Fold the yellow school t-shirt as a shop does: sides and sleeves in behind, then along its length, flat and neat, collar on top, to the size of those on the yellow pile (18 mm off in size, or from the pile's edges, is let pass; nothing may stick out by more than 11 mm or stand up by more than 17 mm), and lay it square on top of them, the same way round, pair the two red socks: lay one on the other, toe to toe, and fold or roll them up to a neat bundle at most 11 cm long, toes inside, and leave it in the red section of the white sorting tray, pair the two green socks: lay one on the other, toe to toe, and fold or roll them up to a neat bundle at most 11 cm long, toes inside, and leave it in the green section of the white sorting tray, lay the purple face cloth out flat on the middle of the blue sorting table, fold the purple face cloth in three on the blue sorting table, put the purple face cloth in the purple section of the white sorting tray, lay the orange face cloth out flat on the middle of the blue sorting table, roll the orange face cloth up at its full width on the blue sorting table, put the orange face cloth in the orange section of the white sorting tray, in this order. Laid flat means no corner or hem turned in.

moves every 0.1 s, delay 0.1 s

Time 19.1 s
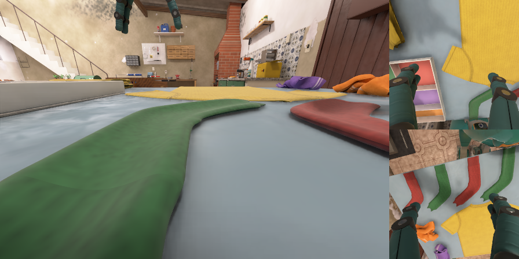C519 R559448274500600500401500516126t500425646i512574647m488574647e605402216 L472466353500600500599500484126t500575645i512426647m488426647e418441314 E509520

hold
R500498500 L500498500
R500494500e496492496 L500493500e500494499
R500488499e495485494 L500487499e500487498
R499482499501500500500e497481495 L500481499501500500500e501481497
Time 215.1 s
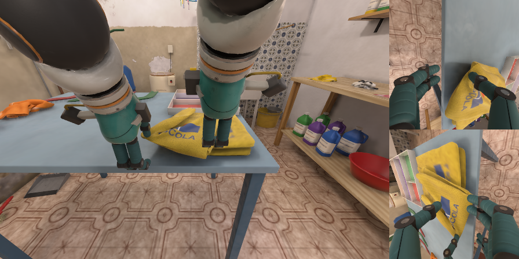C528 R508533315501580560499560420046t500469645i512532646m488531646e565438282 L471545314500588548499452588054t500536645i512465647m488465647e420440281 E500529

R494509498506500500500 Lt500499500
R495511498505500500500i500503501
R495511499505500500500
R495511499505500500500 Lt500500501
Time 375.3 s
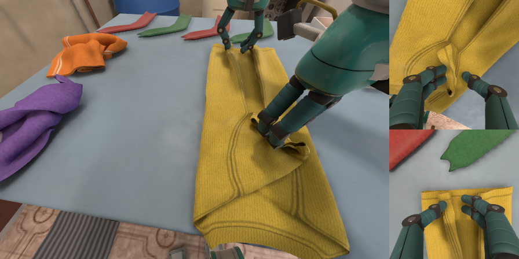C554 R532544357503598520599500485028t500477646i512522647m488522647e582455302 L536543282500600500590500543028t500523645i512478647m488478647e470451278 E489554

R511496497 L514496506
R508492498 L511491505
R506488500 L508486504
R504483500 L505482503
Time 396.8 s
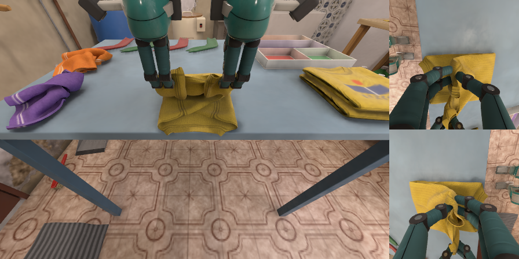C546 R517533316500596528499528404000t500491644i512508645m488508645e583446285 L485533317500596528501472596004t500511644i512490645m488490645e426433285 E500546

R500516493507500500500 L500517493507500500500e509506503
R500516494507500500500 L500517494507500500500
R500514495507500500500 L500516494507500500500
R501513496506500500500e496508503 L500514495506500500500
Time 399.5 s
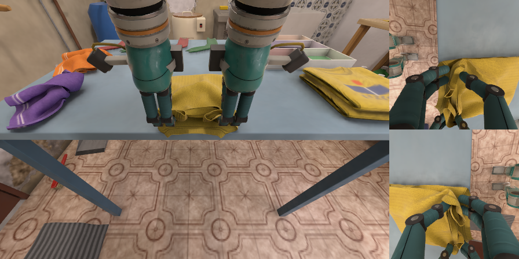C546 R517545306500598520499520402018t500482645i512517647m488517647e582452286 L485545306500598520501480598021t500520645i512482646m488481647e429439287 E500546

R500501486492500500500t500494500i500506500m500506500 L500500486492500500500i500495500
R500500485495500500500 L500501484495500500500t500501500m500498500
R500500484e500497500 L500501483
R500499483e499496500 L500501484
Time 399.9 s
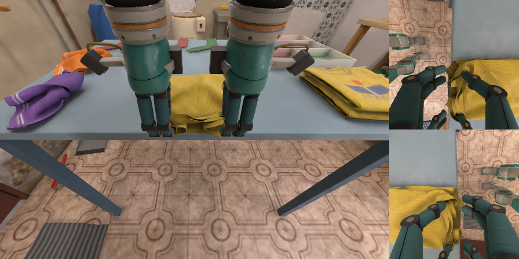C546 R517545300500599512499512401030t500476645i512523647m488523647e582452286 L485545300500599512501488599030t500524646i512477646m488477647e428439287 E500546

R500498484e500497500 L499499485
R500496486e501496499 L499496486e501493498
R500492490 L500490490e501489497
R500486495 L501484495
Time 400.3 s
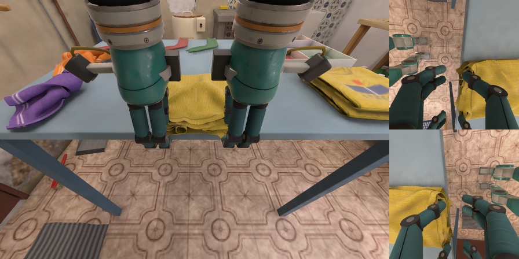C546 R516543294500599512499512401030t500476645i512523647m488523647e582449286 L485543294500599512501488599030t500524645i512477646m488477647e428436286 E500546

R500480501 L501480501
R500476506 L500477506
R500483506 L500484505
L500495502
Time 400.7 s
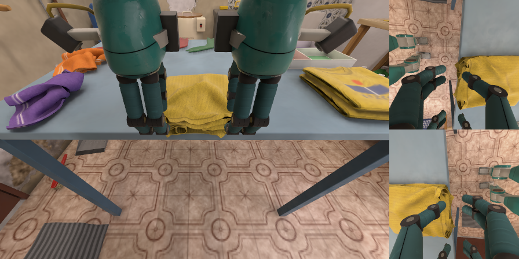C546 R517535295500599512499512401030t500476645i512523647m488523647e584445285 L485535295500599512501488599030t500524645i512477646m488477647e427432285 E500546

hold
hold
R501502500503500500500t500496500i500504500m500504500 L500502501503500500500t500504500i500496500m500496500
R502505500506500500500t500488500i500512500m500513500 L499506501506499500500t500513500i500487500m500488500
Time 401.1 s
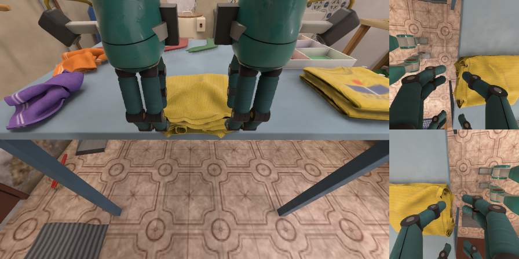C546 R517535295500599513499513401031t500475646i512524647m488523647e584444285 L485535296500599514501486599031t500525645i512476646m488476647e426431285 E500546

R502510500509500500500t500481500i500519500m500520500 L500510501509500500500t500519500i500481500m500481500
R502513500512500500500m500516500 L500512501512500500500t500516500e513503503
R501514501513500500500 L500513503513500500500
R500514504514500500500 L500513505514500500500
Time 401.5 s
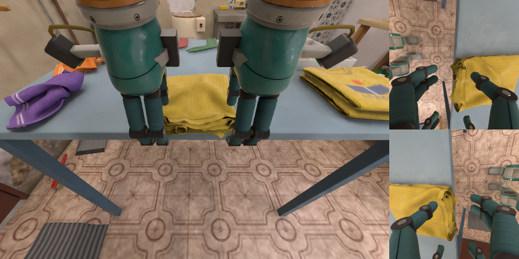C546 R517540296500596529499529404067t500457646i512541647m488541647e582448286 L485540297500596529501471596067t500543646i512459647m488459647e431433286 E500546

R500514507514500500500e490513505 L500515507514500500500
R500514508514500500500i500501500e489514505 L500515509514500500500
R500515507513500500500 L501516507513500500500
R500516505513500500500 L501516505512500500500
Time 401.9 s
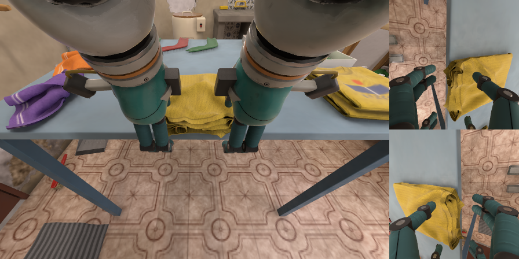C546 R517546300500588548499548412069t500456646i512542647m488542647e578454288 L485546301500588548501452588069t500544646i512458646m488457647e435441289 E500546

R500516503511500500500 L500516502511500500500e513523504
R500515502509500500500 L500515501509500500500
R501512501507500500500 L500512501507500500500
R500510500505500500500 L500510500505500500500
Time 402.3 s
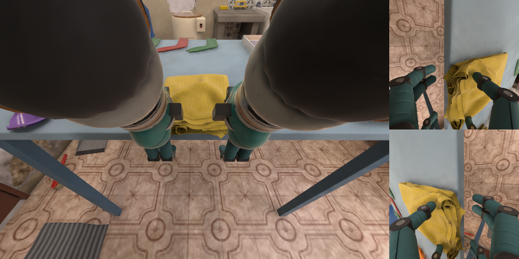C546 R517551301501581559499559419069t500456646i512542647m488542647e576461288 L485552302500581558500442581070t500544646i512458646m488457647e439449290 E500546

hold
L499501500501500500500
L500500500
L500501500
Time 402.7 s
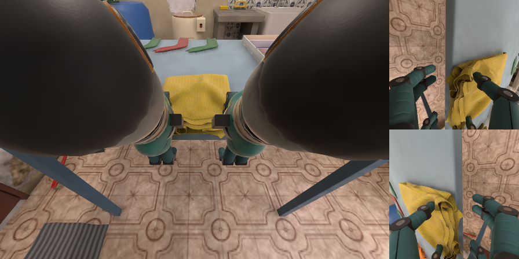C546 R517553301501579561499561421069t500456646i512542647m488542647e574465289 L485553302500579561500439579070t500544646i512458646m488457647e440453291 E500546

hold
R500501499 L500501499
R500503499 L501502498
R500503499 L501502498
R500502500
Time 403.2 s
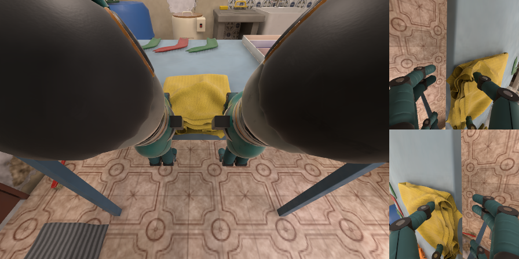C546 R517554301501579561499561421069t500456646i512542647m488542647e574466289 L486554301500579561501439579070t500544646i512458646m488457647e440454291 E500546

L500501500
R500502500 L500502500
L500502500
hold
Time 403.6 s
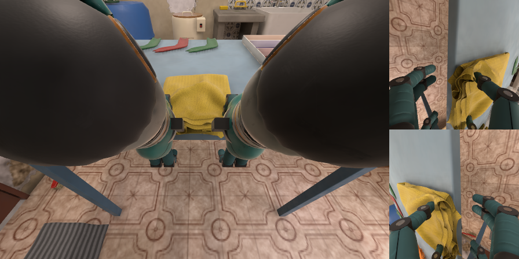C546 R517554301501579561499561421069t500456646i512542647m488542647e574466289 L486554301500579561501439579070t500544646i512458646m488457647e441454291 E500546

R500501500 L500501500
hold
hold
hold
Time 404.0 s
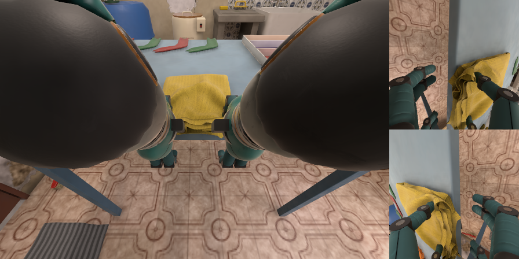C546 R517555301501579561499561421069t500456645i512542647m488542647e574466289 L486555301500579561501439579070t500544646i512458646m488457647e441454291 E500546

hold
L500500500500501500500t500499500
R500501500 L500501500
hold
R500502500 L500502500
R500502500501500500500 L500502499501500500500
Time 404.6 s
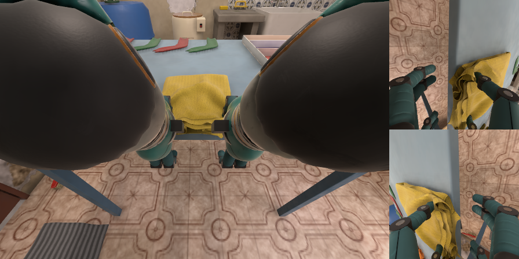C546 R517555301501579561499561421069t500456645i512542647m488542647e574467289 L486555301501579561501439579070t500544646i512458646m488457647e440455291 E500546

R500503498502500500500 L500502497502500500500
R500503495503500500500 L500502495504500500500
R499502493504500500500 L500502493505500500500
R500502491506500500500 L500502492506500500500
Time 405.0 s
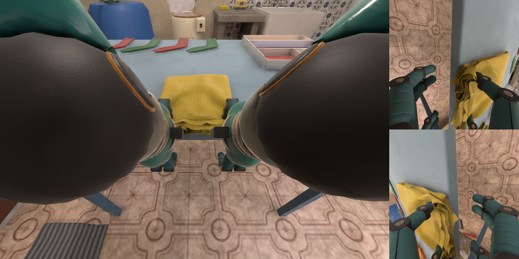C546 R517556299501576565499565424071t500455645i512542647m488542647e573470288 L486556299501576565501435576070t500545646i512458646m488457647e442458291 E500546

R500502491507500500500 L500502491506500500500
R500502491506500500500t500502500 L500502491506500500500t500498500
R500502491506500499500 L500502491506500500500
R500502491506500500500 L499502492506500500500
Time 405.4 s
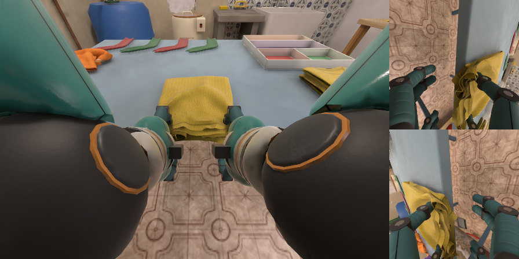C546 R517557295501570572499572430070t500455646i512542647m488542647e569475288 L486557296501570572501428570070t500544646i512458646m488457647e446464291 E500546

R499502492506500500500t500502500 L500502492506500500500
R500502494505500500500 L500503493505500500500
R500502496504500500500t500502500 L500503495504500500500
R500502497 L500501498
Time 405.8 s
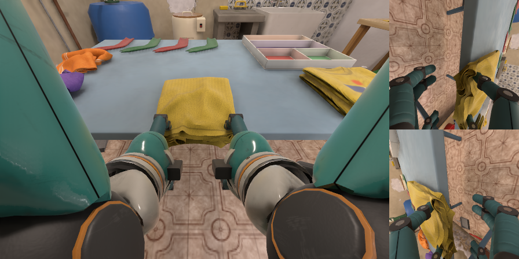C546 R517557293501564577499577436070t500456646i512542647m488542647e566480288 L485557293501564577501423564070t500544646i512458646m488457647e449469290 E500546

Rt500502500
hold
hold
Re491493503
R500499501i500499500m500499500 L500499500i500501500m500501500
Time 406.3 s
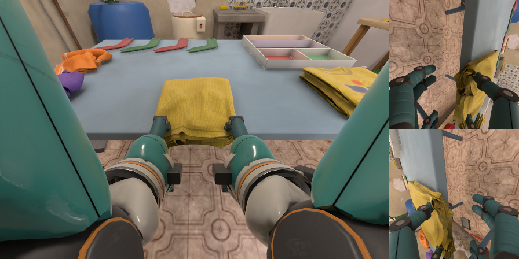C546 R517558292501564577499577436070t500456646i512542647m488542647e564479288 L486557293501564577501423564070t500544646i512458646m488457647e449470290 E500546

R499497501t500505500i500497500m500497500 L499497501t500495500i500504500m500503500
R499496502t500503500 L500495503500499500500t500497500
R500496503t500505500i500495500m500495500 L500496503t500495500i500505500m500505500
R500496504t500512500i500488500m500488500 L500496503t500488500i500512500m500512500
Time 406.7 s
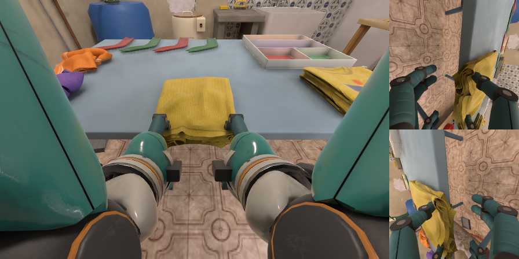C546 R517556293501564577499577436064t500459646i512540647m488540647e563476289 L486556293501564577500423564064t500541646i512461646m488460647e449468290 E500546

R500495504t500508500i500492500m500492500 L499496504t500492500i500507500m500508500
R500495504t500504499i500497499m500497499 L499496504t500496500i500503500m500503500
R500496504t500503500i500497500m500497500 L500496504t500497500i500503500m500503500
R500496504t500511500i500489500m500489500 L501496504t500489500i500511500m500511500
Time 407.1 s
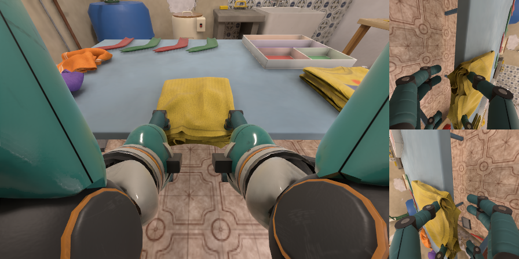C546 R517554295501564577499577436048t500467645i512532647m488532646e564474289 L485554295500564577500423564048t500533646i512468647m488467647e448466290 E500546

R501496504t500512500i500488500m500488500 L501496503t500488500i500512500m500513500
R501497504t500512500i500488500m500488500 L500496503t500487500i500512500m500513500
R500497503t500503499i500498499m500498499 L500496503t500497499i500502499m500503499
R500497502t500506498i500495499m500495499 L500497502t500493498i500505499m500505499
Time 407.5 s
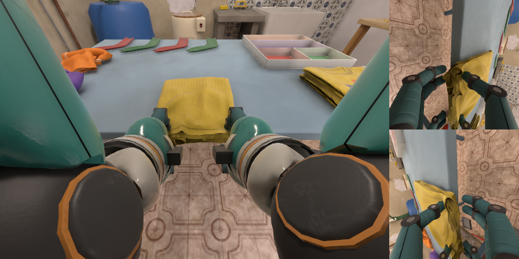C546 R517553296501564577499577436025t500478646i512520647m488521647e565472289 L485552296500564577501423564023t500521646i512480647m488480647e447464291 E500546

R500497502t500509497i500493498m500493498 L500497502t500490497i500507498m500507498
R500497502 L500498502
R500498502 L500498503i500505499
R500498501t500505499i500497499m500496499 L500498503t500496499i500504499m500504499
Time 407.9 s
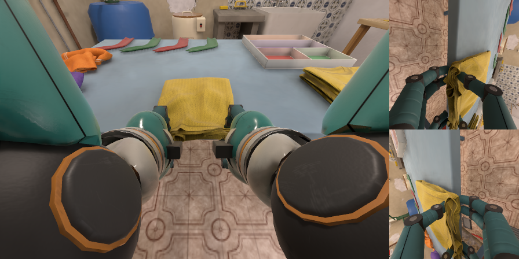C546 R517551297501564577499577436012t500486643i512514645m488515645e566471289 L485551297500564577501423564009t500512643i512486645m488486645e446463291 E500546

R499497502i500497499m500497499 L500498502t500496499m500504499
Rm500497500 L500498501i500503500e503496499
Rt500503500i500497500m500497500 Lt500497499i500503500
R500500500 Lt500497499i500503500m500503500
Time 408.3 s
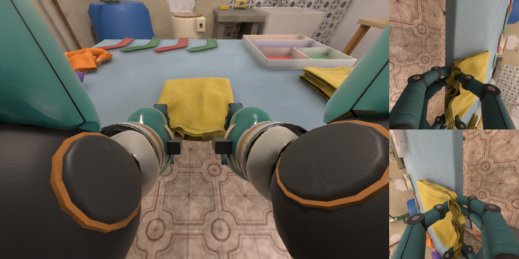C546 R517550298501564577499577436007t500488643i512512644m488512645e566470289 L486550298500564577500423564005t500510643i512488645m488489645e447461291 E500546

Rt500503499m500497499 Lt500496499i500503499
Rt500504499i500497500 Li500503499m500503499
Rm500497500 L500500500m500504499
Ri500497499m500497500 Lt500495498i500504499
Rt500504499i500496499
Rt500505498m500496499
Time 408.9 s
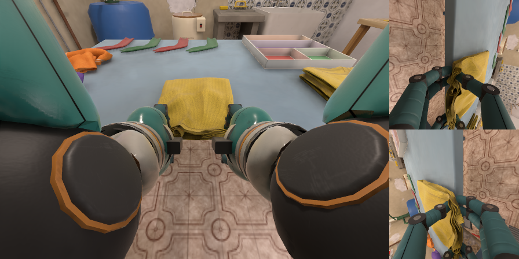C546 R517551298501564577499577436003t500489644i512510646m488510645e566471289 L485550298500564577500423564003t500510644i512490645m488490645e447461291 E500546

hold
Ri500496499
hold
hold
Rt500506498
hold
hold
Ri500496499m500496499
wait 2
R500499500497500500500 L500499501497500500500
R500498501494500500500i500495499 L500497501494500500500
R500495502491500500500i500495498 L500494502491500500500
R501492502488500500500t500507498e513476500 L500492503488500500500
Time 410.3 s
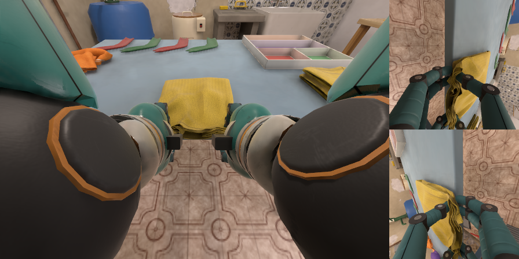C546 R517550298501568573499573432003t500489644i512510646m488509645e569467289 L485550298500568573501427568003t500510644i512490645m488490645e443457291 E500546

R500489503486500500500e514471499 L501488504486501500500
R499487504486500500500 L500486505485501500500
R499483506486500500500t500507497i500495498m500495498 L500483507486500500500
R500480507486500500500 L500480509486500500500e484466492
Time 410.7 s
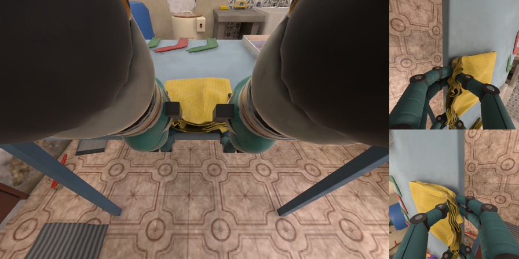C546 R517545299501581558499558419003t500490645i512510646m488510646e575455288 L485545300500581558501442581003t500510644i512490645m488490645e435445289 E500546

R500477509486500500500 L500478509486500500500
R501476510487500500500 L500477509487500500500
R500476510489500500500e510473492 L501477509489500500500
R500478509491500500500e507477493 L501478509491500500500
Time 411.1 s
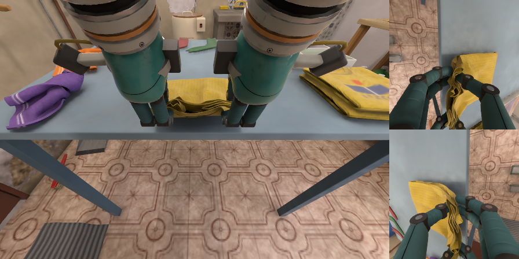C546 R517536303501591541499541409002t500490645i512510646m488510646e581443285 L486535303500591541501459591003t500510644i512490645m488490646e429432285 E500546

R500477509492500500500e506481493 L500477508493500500500
R501477508493500500500e507484494 L499476507493500500500
R500475509493500500500e506484494 L500476507493500500500
R501477509493500500500e506487494 L499478506492500501500
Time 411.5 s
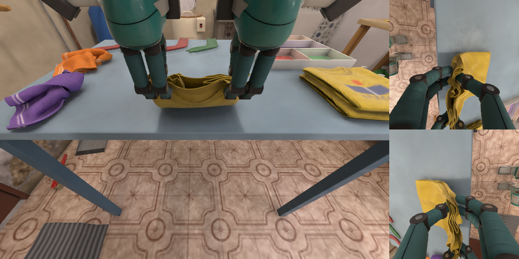C546 R517526306501595531499531405002t500490645i512510646m488510646e583435283 L486525306501595531501469595003t500510644i512490645m488490646e425425282 E500546

R501476508493500500500 L500477507493500500500
R501477506493500500500 L501477507493500500500
R499479506494500500500 L501478506494500500500
R499479507495500500500 L501476507495500500500
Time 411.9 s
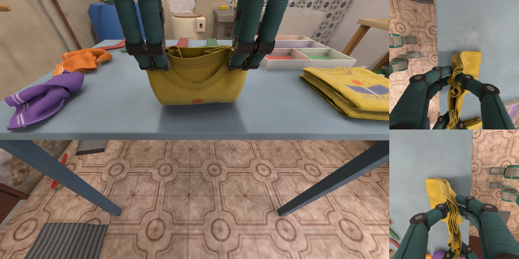C546 R517516309500598520499520402002t500490645i512510646m488510646e585431281 L486516309500598520501480598003t500510644i512490645m488490646e423422280 E500546

R500478508495500500500 L501476507495500500500
R501477508496500500500 L501477507496500500500
R501477507496500500500 L501477506496500500500
R501477506496500500500 L501477506496500500500
